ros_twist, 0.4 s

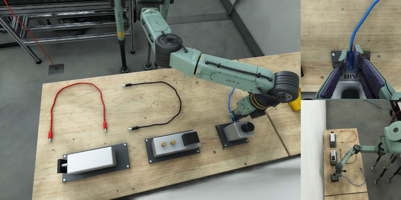R 811 269 73, -1 0 -100, -1 100 0, 12. Camera 947 -171 675, -40 15 -90, 20 98 7

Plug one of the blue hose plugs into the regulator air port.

twist: {linear: {x: 0.020, y: -0.001, z: 0.001}, angular: {x: 0.00, y: 0.00, z: 0.00}}
gripper: {position: 0.000}
